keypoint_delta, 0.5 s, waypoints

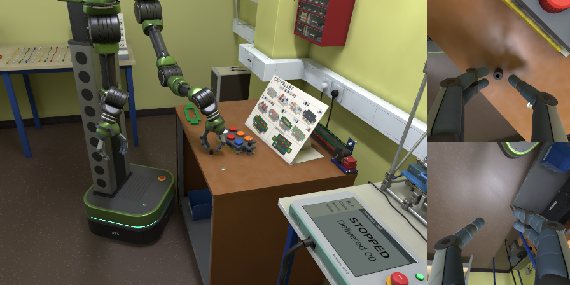R -377 751 1166, 15 99 -4, 74 -9 67, 50, tips 0 -34 146, 12 33 146, -12 33 146. L 23 789 1311, -8 100 3, 91 9 -40, 33, tips 0 26 145, 12 -24 147, -12 -25 147. Base. Camera 826, 2 50 86, 100 -4 0

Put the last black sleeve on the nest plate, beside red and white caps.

R500500500500500501500500501t500500500i500500500m500500500 L499519500497500501505501497t500498500i500501500m500502500 B500500500
